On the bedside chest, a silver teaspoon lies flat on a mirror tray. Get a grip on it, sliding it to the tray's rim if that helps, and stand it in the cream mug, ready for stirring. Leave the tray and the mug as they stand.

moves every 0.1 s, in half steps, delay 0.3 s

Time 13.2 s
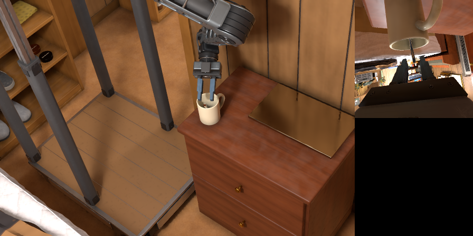C548 R476846579486550415599500484032e506756566

R497440505
R497462503
R498484501
hold
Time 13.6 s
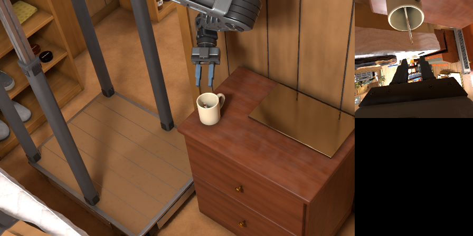C548 R476831581486550415599500484032e512745567

hold
hold
hold
hold
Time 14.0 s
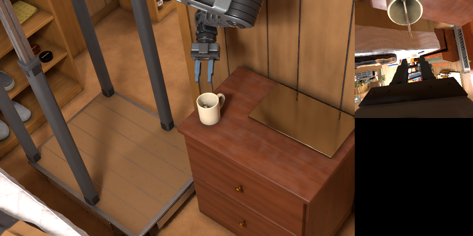C548 R476829581486550414599500484032e512744567

hold
hold
hold
hold
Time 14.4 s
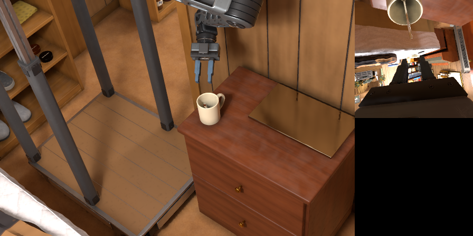C548 R476829581486550414599500484032e512744567

hold
hold
hold
hold
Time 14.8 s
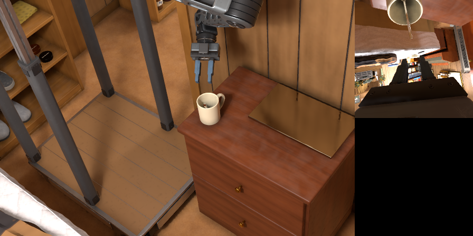C548 R476829581486550414599500484032e512744567

done
